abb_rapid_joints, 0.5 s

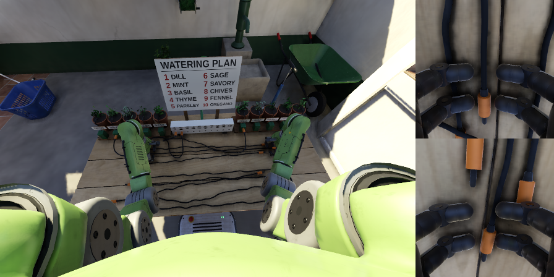R joints 31 5 27 73 132 138 89, 459 -402 3, 0 9 -100, 99 16 1, 20, tips 18 -18 130, 18 18 131, -18 18 131, -18 -18 131. L joints 16 1 23 84 128 139 109, 470 308 0, 0 -1 -100, -100 3 0, 20, tips 18 18 131, 18 -18 130, -18 -18 131, -18 18 131. Torso joints 711. Base. Camera 102 -4 743, 53 -3 -85, -6 -100 0
T_ROB_R: MoveAbsJ [31.0,5.2,27.4,72.9,131.9,138.4,88.6], vmax, fine, tool0;
T_ROB_R: g_MoveTo 20.2;
T_ROB_R: Set_thumb [18.4,-18.0,130.4];
T_ROB_R: Set_index [18.4,18.2,130.8];
T_ROB_R: Set_middle [-18.4,17.7,130.6];
T_ROB_R: Set_ring [-18.4,-18.3,130.7];
T_ROB_L: MoveAbsJ [16.3,0.8,23.1,84.5,127.7,138.7,109.2], vmax, fine, tool0;
T_ROB_L: g_MoveTo 20.0;
T_ROB_L: Set_thumb [18.5,17.8,130.7];
T_ROB_L: Set_index [18.4,-18.1,130.4];
T_ROB_L: Set_middle [-18.4,-18.1,130.5];
T_ROB_L: Set_ring [-18.4,18.4,130.8];
Set_torso [711.0];
Set_base [0.0,0.0,0.0];

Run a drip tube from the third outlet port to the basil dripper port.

T_ROB_R: MoveAbsJ [30.8,5.7,26.7,72.3,132.1,137.8,89.1], vmax, fine, tool0;
T_ROB_R: g_MoveTo 20.1;
T_ROB_R: Set_thumb [18.4,-18.1,130.4];
T_ROB_R: Set_index [18.4,17.8,131.1];
T_ROB_R: Set_middle [-18.4,17.5,130.6];
T_ROB_R: Set_ring [-18.4,-18.5,130.8];
T_ROB_L: MoveAbsJ [16.2,1.3,22.4,84.1,128.4,137.8,109.9], vmax, fine, tool0;
T_ROB_L: g_MoveTo 20.3;
T_ROB_L: Set_index [18.4,-18.4,130.3];
T_ROB_L: Set_middle [-18.4,-17.3,130.5];
T_ROB_L: Set_ring [-18.4,18.3,130.8];
Set_base [-0.1,0.0,0.0];
